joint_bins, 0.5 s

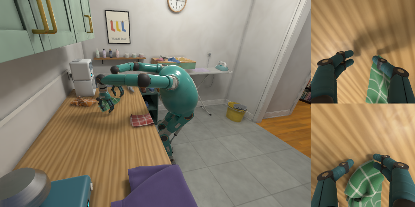R joints 127 17 -77 55 99 -96 -91, 540 103 912, -2 -5 -100, -92 40 0, 46, tips 0 -31 145, 12 31 147, -12 32 147. L joints 124 81 -98 79 -72 86 0, 568 391 910, -4 1 -100, 93 -36 -4, 44, tips 0 31 145, 12 -30 146, -12 -30 146. Torso joints 376. Base. Camera 257 1335 1433, -5 -89 -44, -100 4 3

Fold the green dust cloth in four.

136 128 137 131 128 124 99 91 128 128 128 128 128 128 128 127 128 136 124 134 121 128 137 118 91 128 128 128 128 128 128 128 128 128 128 128 128 128
